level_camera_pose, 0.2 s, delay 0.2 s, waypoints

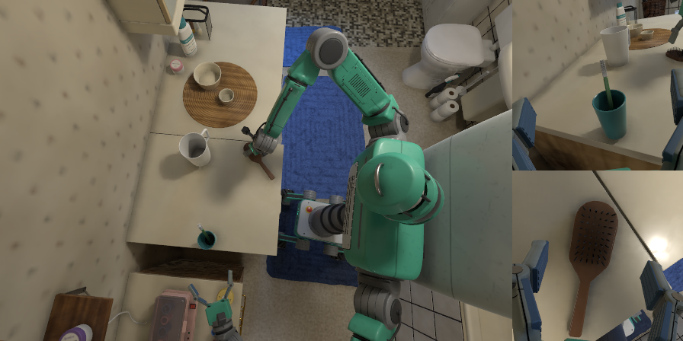R 0 1009 371, -18 96 23, 81 1 58, 88. L -150 880 -137, -33 6 94, 95 0 33, 116. Camera 1091, 0 97 26, 100 0 0
R500752343482596523581501558088 L462720216467506594595500533116

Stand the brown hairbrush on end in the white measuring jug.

R498761344482595524581501558088 L463720216468507594595499532116
